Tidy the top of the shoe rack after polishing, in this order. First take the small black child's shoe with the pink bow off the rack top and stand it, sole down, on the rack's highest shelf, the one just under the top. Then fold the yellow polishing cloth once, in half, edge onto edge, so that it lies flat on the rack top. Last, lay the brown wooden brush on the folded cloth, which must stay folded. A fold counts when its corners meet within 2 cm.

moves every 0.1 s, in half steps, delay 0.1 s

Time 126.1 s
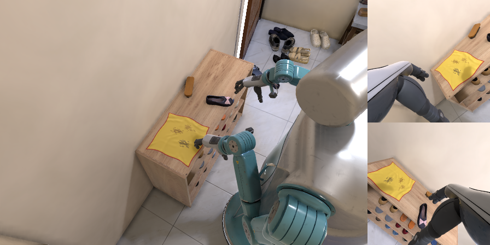C558 R557733425500600500414500551096t515488623i521606624m504606625e646707404 L511730356500600500586500449096t515512623i521394624m504394625e545722283

hold
R500502500 L500502500
R500510500e500508500 L500510500e500510500
R500520500e500518500 L500520500e499520502
R500530500e499528502 L500530500e499530502
R500536500e500534503 L500536500e497538503
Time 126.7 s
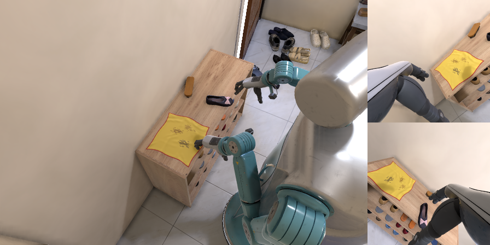C558 R557736425500600500414500551096t515488623i521606624m504606625e646711404 L512734356500600500586500449096t515512623i521394624m504394625e545725283

R500544500e500540500 L500544500e490544500
R499554502498500499500e500542497 L500552500e478546492
R499564502498500496500e498542496 L500556500e476544488
R500560500498500496500e497540500 L498550499498500499500e484542495
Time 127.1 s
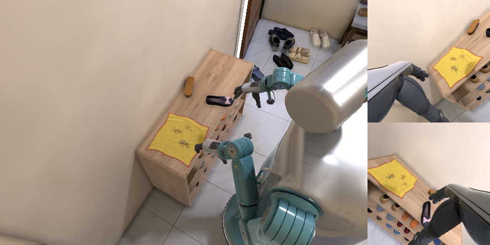C558 R557747425501600499414501551096t515488623i521606624m504606625e646719404 L512744356500600500586500449096t515512623i521394624m504394625e542735282

R500552500498500496500e499538502 L500546500e492542501
R500546500e497538503 L499544502500500497500e496542502
R500550500498500496500e496540502 L499548502500500497500e499544502
R500554500498500496500e496540502 L499552502498500496500e499544502
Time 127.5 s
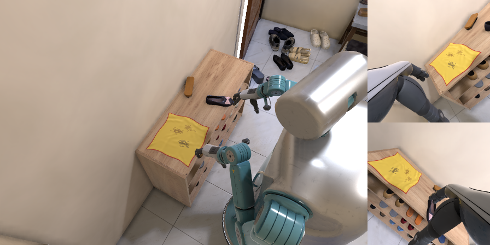C558 R557758425504600498414504551096t515488623i521606624m504606625e646728404 L511754356501600499586498449096t515512623i521394624m504394625e540744282

R500552500498500496500e495540503 L500552500498500496500e499544502
R500552500498500496500e495540503 L500554500498500496500e499544502
R499552502497500497500e495540503 L500552500498500496500e497544503
R500554500497500497500e495540503 L500554500497500495500e497544503
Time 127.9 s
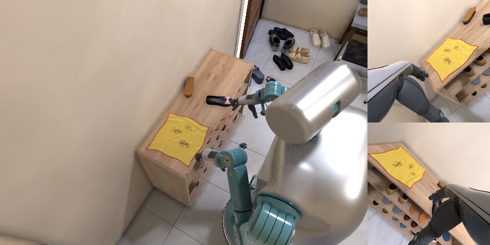C558 R557770425507600496414508551096t515488623i521606624m504606625e645736405 L511765356504600498586495449096t515512623i521394624m504394625e540754282

R500556500497500495500e495540503 L499556502e499544502
R500554500e495540503 L499556502498500496500e499544502
R500554500498500496500e495540503 L500556500497500495500e496544502
R500554500497500495500e495540503 L500554500497500495500e496544502
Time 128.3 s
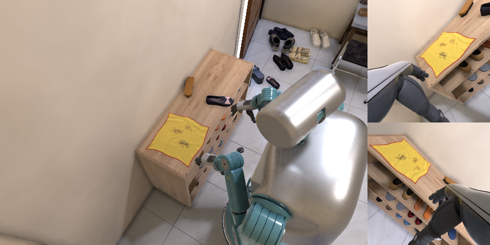C558 R557781425510599494414511550096t515488623i521606624m504606625e644745405 L511777356508600496586491449096t515512623i521394624m504394625e540763283

R500554500497500495500e495538503 L500554500497500495500e499542502
R501554498498500496500e495536503 L500554500e500542500
R501552498498500496500e495538503 L500554500498500496500e499544502
R501554498497500495500e493540505 L501558498497500495500e497544500
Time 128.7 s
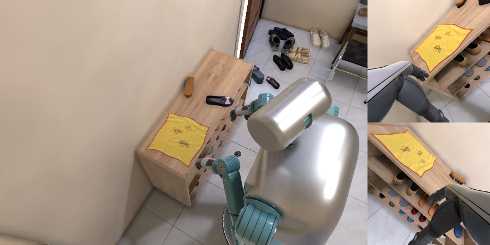C558 R557793425513599492415515550096t515488623i521606624m504606625e643753406 L512789356511599494586488450096t515512623i521394624m504394625e539772283

R500554500497500495500e493538505 L500556500497500495500e497544503
R503556500497500495500e495538503 L501556498497500495500e499542502
R503556500497500495500e495538503 L501554498497500495500e499542502
R501550498497500495500e493536505 L501550498497500495500e497542503
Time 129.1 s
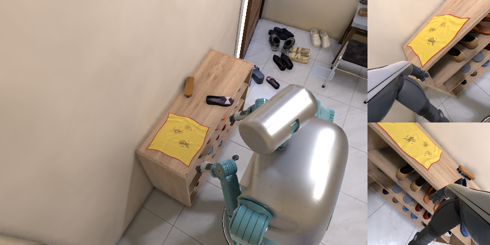C558 R558805424517598490416520550096t515488623i521606624m504606625e641761407 L512801356515599491585483450096t515512623i521394624m504394625e539781283

R501540498498500496500e495534506 L500540500498500496500e495542506
R500528500e496526505 L500530500e498534506
R500516500500500497500e497514503 L500518500498500499500e499518504
hold
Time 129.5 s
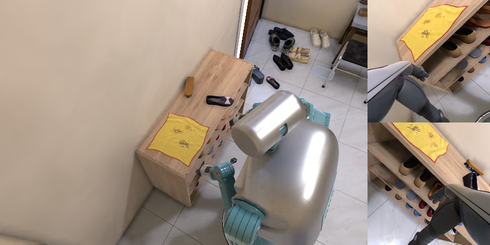C558 R558812424519597489416523549096t515488623i521606624m504606625e641766408 L512809356517598490584480450096t515512623i521394624m504394625e538788284

R501502498
L500502500
hold
hold
R501504508499496502500t500505501i500495501m500495500 L495504496
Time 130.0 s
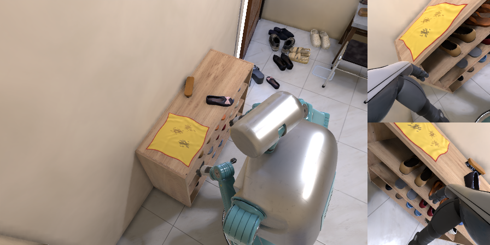C558 R558812424520597488416523549096t515488623i521606624m504606625e641766408 L512809356517598490584480450096t515512623i521394624m504394625e538788284

R500506516500490503500 L492510491500498497500
R503510525502482504500t500504501i500495501m500495500 L484520482501496496500
R505512532502476507500t500506500i500495500m500495500 L479530475499494494500
R507510539504470508500m500495500 L473540463499488494500
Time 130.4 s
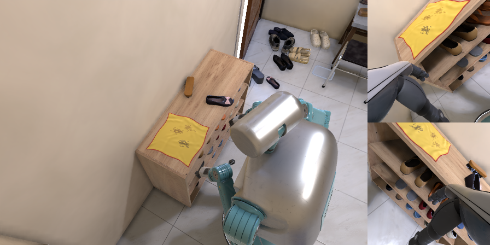C558 R558814428519598491411521541093t515493624i521600625m504601625e643762412 L510812353520598490585478452096t515512623i521394624m504394625e538788280

R507506542507466511500t500505501i500498500m500499500 L472548455498482496500
R507496539508466512500t500515501i500491501m500495500 L476552450498476499500e489494443
R508488535511466512500t500499500i500499500m500499500 L481552454500472503500e475494442
R506480531511464512500t500498499i500501500 L484544462501472506500e489492456
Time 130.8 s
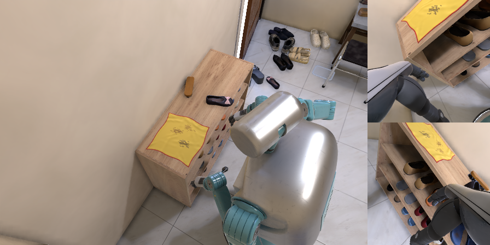C558 R560814437512599500403512519077t515503625i521593626m504597625e648752420 L504822344523597492590476465096t515512623i521394624m504394625e536787269

R506474528513466513500 L490534471501474506500e510494475
R503470525513466513500 L494522482499480504500
R501468524513466513500 L495514491499488504500
R498466524514468514500t500499500 L497506497
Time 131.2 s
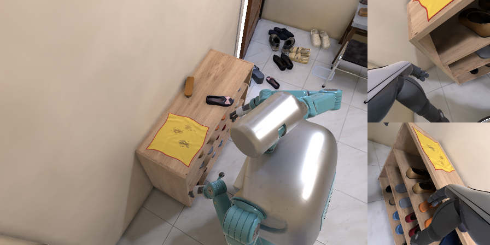C558 R560808443502599511400502494084t515498624i521596626m504597625e651739426 L502828339521598496596479481096t515512623i521394624m504394625e538786266

R497466523514468514500
R494464523517468514500 L501502498500500500500
R493464525517468514500e505480504
R493464525517468514500e501506493 L500500500
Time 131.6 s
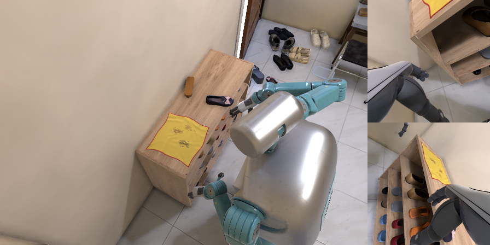C558 R559800448487597521405494470085t515497624i521596626m504597625e652732428 L502829338520598496596480482096t515512623i521394624m504394625e538786266

R490466525516468515500e503520487
R488466524516468515500
R488468524516468515500
R488470524516468515500
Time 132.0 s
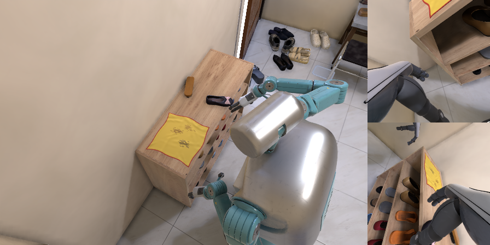C558 R556794453473593527414489451085t515497624i521596626m504597625e652735427 L502829338520598496596480482096t515512623i521394624m504394625e538786266

R487472526516468515500
R487474526516468515500
R486478524517468517500
R483484525516470518500
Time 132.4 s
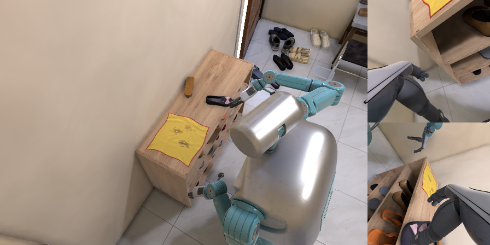C558 R553786459454584529431487428085t515497624i521596626m504597625e649740429 L502829338520598496596480482096t515512623i521394624m504394625e538786266

R483488525515470517500
R483492525515470517500
R481498523516468518500
R480506522516468518500
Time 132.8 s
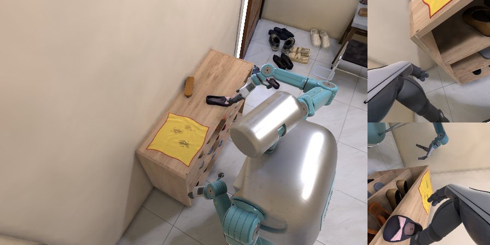C558 R548784464437574525451488414085t515497624i521596626m504597625e643744434 L502829338520598496596480482096t515512623i521394624m504394625e538786266

R480512522516470515500e465508531
R480516522515470517500e465504531
R480522522515470517500
R482524519513474516500
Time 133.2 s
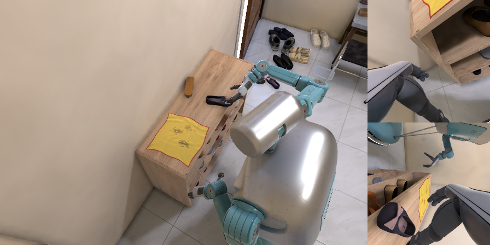C558 R544785468425564518471493405085t515497624i521596626m504597625e637745439 L502829338520598496596480482096t515512623i521394624m504394625e538786266

R483522515513478513500
R488516508510484510500
R492512507505490507500
R497508503503496503500
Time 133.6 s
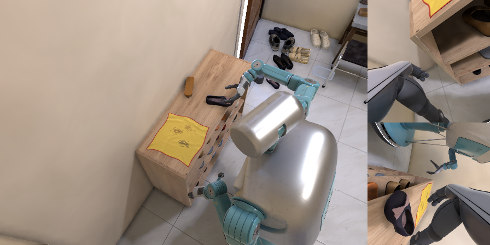C558 R540790471416554509489499401085t515497624i521596626m504597625e629749443 L502829338520598496596480482096t515512623i521394624m504394625e538786266

hold
hold
hold
R497506500
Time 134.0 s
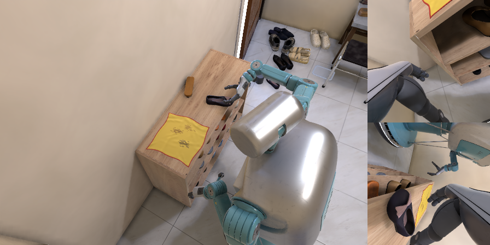C558 R540790471416553509490500401085t515497624i521596626m504597625e628749443 L502829338520598496596480482096t515512623i521394624m504394625e538786266

R493514502
R488526503
R485536503
R480542502
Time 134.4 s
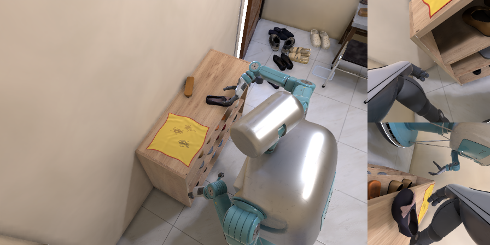C558 R537795472416553509490500401085t515497624i521596626m504597625e625752443 L502829338520598496596480482096t515512623i521394624m504394625e538786266

R480544502t500504500i500498500m500497500
R483538502t500505500i500496500m500495500
R486530502500500500500
R489520501t500501500i500499500m500499500
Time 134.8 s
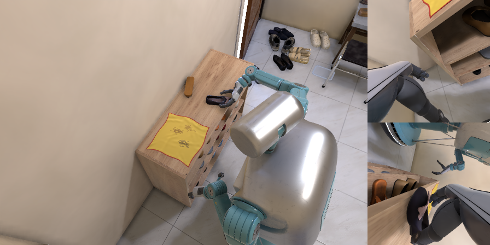C558 R534803472416553509490500401076t515501624i521593626m504593625e619757443 L502829338520598496596480482096t515512623i521394624m504394625e538786266

R494512501t500506501i500498500m500498500
Rt500501500m500499500e499496504
hold
hold
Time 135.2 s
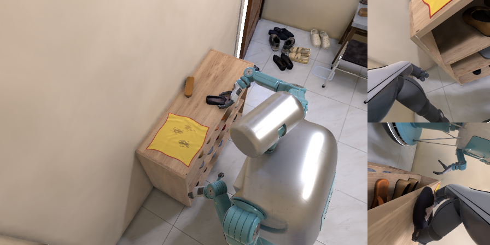C558 R533805473416553509490500401073t515504624i521591626m504591625e618757443 L502829338520598496596480482096t515512623i521394624m504394625e538786266

Rt500502500i500499500m500497500
R499500502t500505500i500496500m500495500
Rm500495500
Rt500505500i500496500m500495500
Rt500505500i500496500m500495500
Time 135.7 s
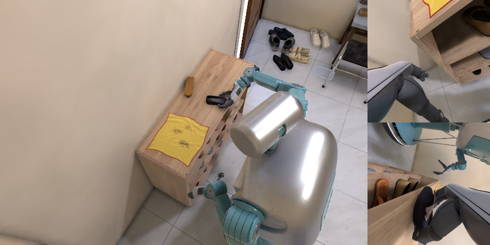C558 R533805473416553509490500401065t515507624i521588626m504587625e618757443 L502829338520598496596480482096t515512623i521394624m504394625e538786266

Rm500495500
Rt500504500i500496500m500495500
Rt500504500i500496500m500495500
Rt500504500i500496500m500495500
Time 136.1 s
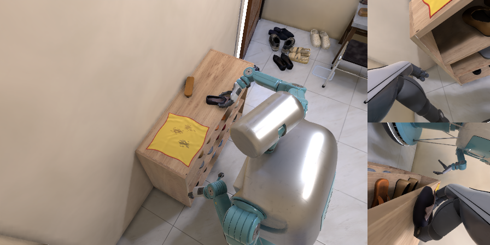C558 R533805473416553509490500401056t515512624i521584626m504581625e618757443 L502829338520598496596480482096t515512623i521394624m504394625e538786266

Rt500499500i500496500m500499500
Ri500495500
Rt500499500i500500499
Rt500509499i500496499m500497499
Rt501518498i500492499m500494499
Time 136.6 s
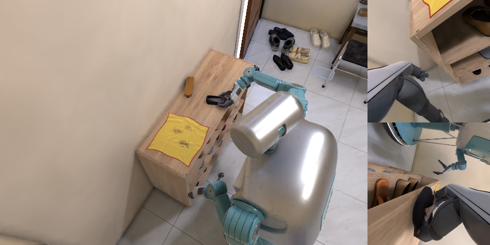C558 R533805473416553509490500401054t515511624i521580625m504579625e618757443 L502829338520598496596480482096t515512623i521394624m504394625e538786266

Rt501524497i500488499m500492499
R500496500t501521497i500488499
R500490500t501521496i500486498m500490498
R500482500i499485498
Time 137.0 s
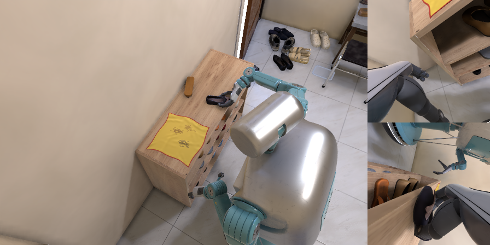C558 R533804473416553509490500401048t515516624i521579625m504579626e618757443 L502829338520598496596480482096t515512623i521394624m504394625e538786266

R501478498
R501476498
R500474500
R500480500
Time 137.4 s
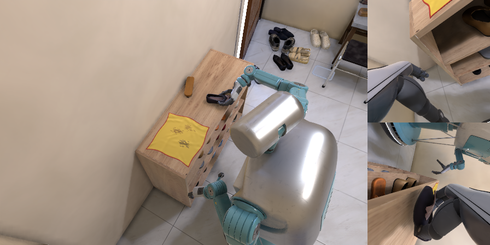C558 R533800473416553509490500401048t516515624i521578625m504577625e620755444 L502829338520598496596480482096t515512623i521394624m504394625e538786266

R500488500
R500494500
hold
hold
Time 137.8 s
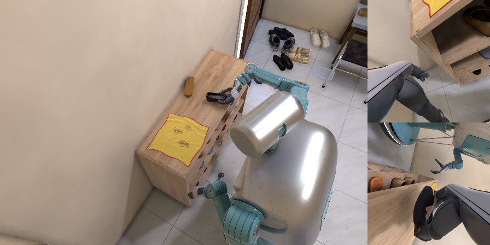C558 R533797473416553509490500401048t516515624i521578625m504577625e621754444 L502829338520598496596480482096t515512623i521394624m504394625e538786266

R502498488
R501496473
R506494451
R508494432e547492476
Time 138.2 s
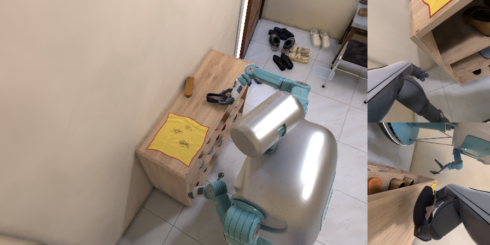C558 R533797469416553509490500401048t516515624i521578625m504577625e625754442 L502829338520598496596480482096t515512623i521394624m504394625e538786266

R510494413e553490469
R512494399e555494460
R514496393499500502500e555496454
R514500393499502502500e550496453
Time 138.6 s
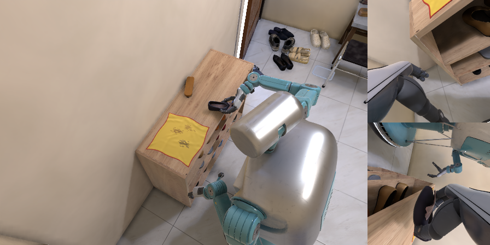C558 R535796449416554509489500401048t516515624i521578625m504577625e637752434 L502829338520598496596480482096t515512623i521394624m504394625e538786266

R514502396
R515506394500502500500
R513514395500502500500
R509522397499504502500
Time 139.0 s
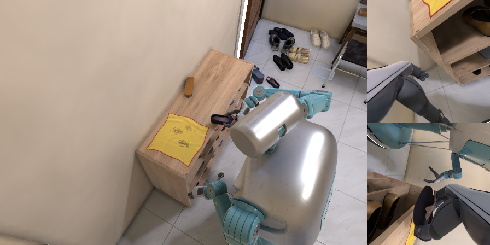C558 R538797427416553511487500401048t516515624i521578625m504577625e645752424 L502829338520598496596480482096t515512623i521394624m504394625e538786266

R503532400499504502500e518508461
R498540403500504500500t500521496i500487498e508516465
R490550410498506499500e497530462
R479558417498508499500e486546453
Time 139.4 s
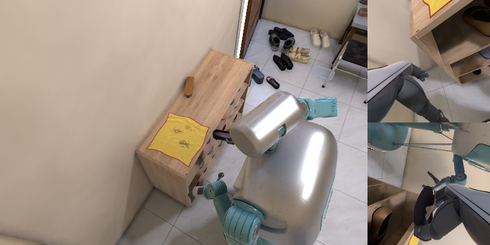C558 R538804406416553514483500401048t515515624i521578625m504577625e647756415 L502829338520598496596480482096t515512623i521394624m504394625e538786266

R469564424500508500500e477556446
R461566427500508500500e466562437
R452566436498510499500e457564429
R440564444498512499500e446564426
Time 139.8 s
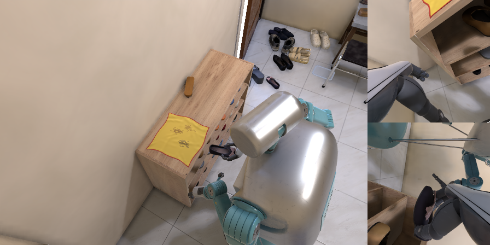C558 R531818390417553520476500403048t515515624i521578625m504577625e640769401 L502829338520598496596480482096t515512623i521394624m504394625e538786266

R429560454498512499500e435560430
R420554462500512500500
R416548471500512500500
R411544480499514502500
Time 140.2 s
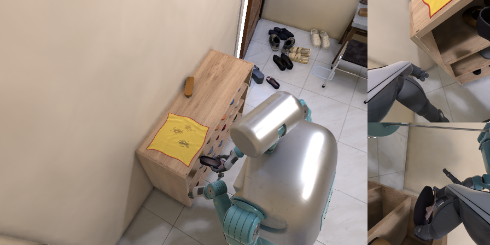C558 R515831382420553527467499405048t515515624i521578625m504577625e625780388 L502829338520598496596480482096t515512623i521394624m504394625e538786266

R411538490499514502500e417534495
R416534499499512502500e418528522
R425530507500512500500e426522522
R432526512500512500500e431516506
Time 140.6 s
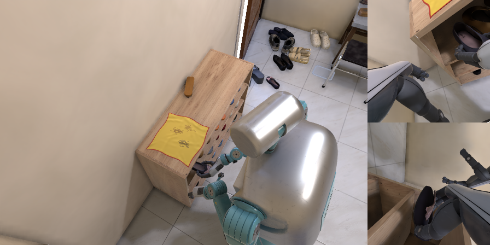C558 R497839380422552535458498409048t515515624i521578625m504577625e607787389 L502829338520598496596480482096t515512623i521394624m504394625e538786266

R436522516500510500500e435512494
R441522516498510499500
R441524519500510497500
R444524522501510498500
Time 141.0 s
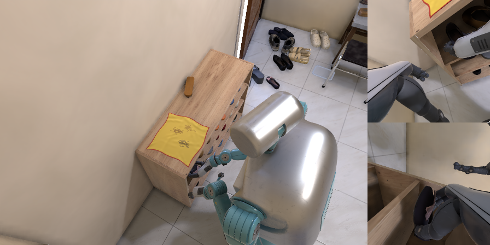C558 R483844384425552541451498413048t515515624i521578625m504577625e593789389 L502829338520598496596480482096t515512623i521394624m504394625e538786266

R451522520501510498500
R458518517500508497500
R469512513500506497500
R481508508
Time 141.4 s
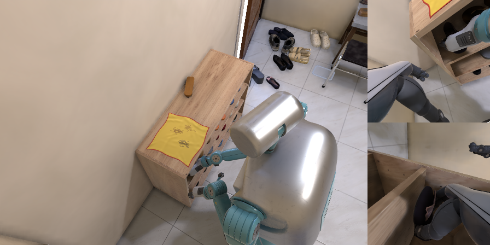C558 R473848388429553546445499416048t515515624i521578625m504577625e582788390 L502829338520598496596480482096t515512623i521394624m504394625e538786266

R492506504
hold
hold
R500498500
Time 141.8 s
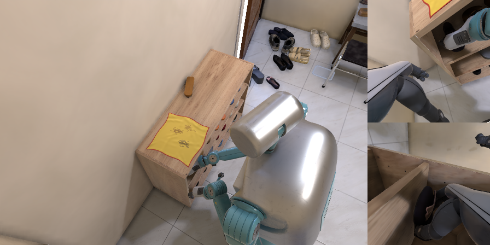C558 R472849389429553547445500417048t515515624i521578625m504577625e581788391 L502829338520598496596480482096t515512623i521394624m504394625e538786266

hold
R500500500
R500504500
R500510500
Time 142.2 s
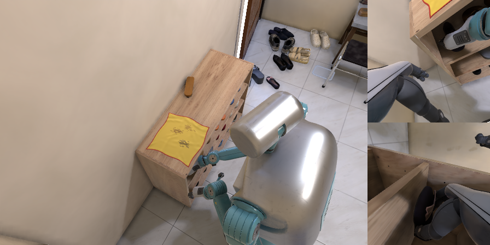C558 R472849389429553547445500417048t515515624i521578625m504577625e580788392 L502829338520598496596480482096t515512623i521394624m504394625e538786266

R498512499
R500512500
R500512500
R501512498
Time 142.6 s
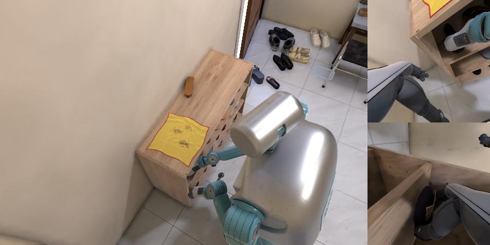C558 R471852389429553547445500417048t515515624i521578625m504577625e578787396 L502829338520598496596480482096t515512623i521394624m504394625e538786266

R500510500
R502512501
R500512500e484492520
R500498500e505502491
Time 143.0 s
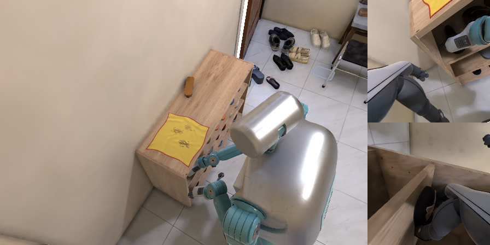C558 R471854389429553547445499417047t514515624i521578625m504577625e576786400 L502829338520598496596480482096t515512623i521394624m504394625e538786266

R502496501
hold
hold
hold
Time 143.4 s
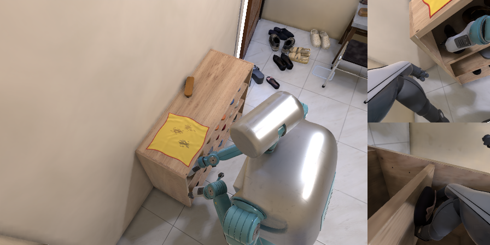C558 R472853389429553547445500417047t514515624i521578625m504577625e577787398 L502829338520598496596480482096t515512623i521394624m504394625e538786266

hold
R500500500t502514498i499492499m501494499
Rt500503500i500498500m500499500
Rt500499500i500501500m500501500
Rt499499500i500501500m500502500
Rt499499500i500502500m500502500
Rt500498500i500502500m500502500
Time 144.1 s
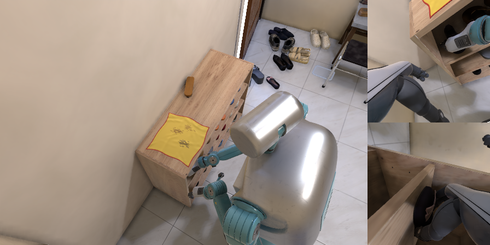C558 R472853389429553547445500417053t514512624i521580625m504580625e577787398 L502829338520598496596480482096t515512623i521394624m504394625e538786266

Rt500494500i500507500m500507500
Rt500488500i500512500m500512500
Rt501490500i500511500m500512500
hold
hold
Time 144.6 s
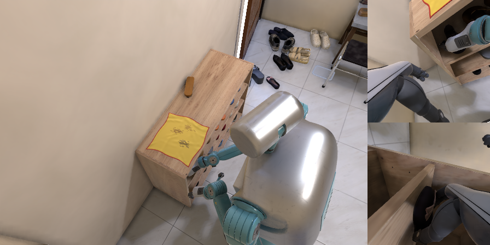C558 R472853389429553547445500417075t515502624i521592626m504591626e577787398 L502829338520598496596480482096t515512623i521394624m504394625e538786266

hold
hold
hold
R509494495498498499500 L495500493
R522486489494496498500 L488500486
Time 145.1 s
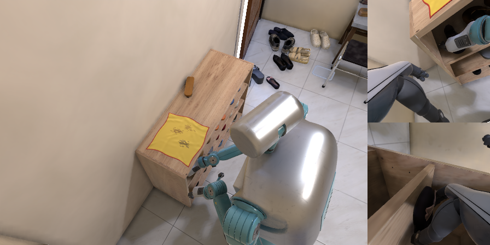C558 R472853388429554546445499416078t515500624i521593625m504593625e578787397 L502829338520598496596480482096t515512623i521394624m504394625e538786265

R541474481491494495500 L478502470
R556464475489492494500 L468502454
R569452471488490490500 L465500441
R575442468486488486500t500504500i500497500m500497500e583496461 L466498440
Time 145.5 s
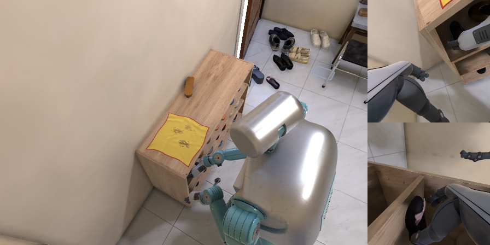C558 R483845383429561537450495413078t515500624i521593625m504593625e594789386 L496829329520598496596479482096t515512623i521394624m504394625e536783257

R572432465486488479500t500509500i500492500m500492500e571492482 L475498452
R562426465487490474500t500513500i500488500m500488500e553492501 L485500465
R547420464488494470500t500513500i500488500m500488500e527496514 L494500482
R536416465489496466500t500512500i500488500m500488500e499502527
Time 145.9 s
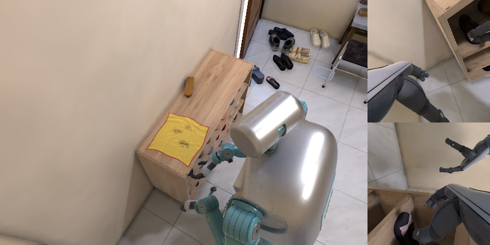C558 R497831375440575526456495410055t515512624i521582625m504582626e605787385 L492829321520598497596480482096t515512623i521394624m504394625e534780250

R521414468490496464500t500510500i500488500m500488500e465506534 L500500500
R507414472492498463500t500509500i500488500m500488500e434508537
R489416478492500463500t500509500i500494500m500495500e402506542
R476420486493502461500t500507500i500495500m500494500e378498546
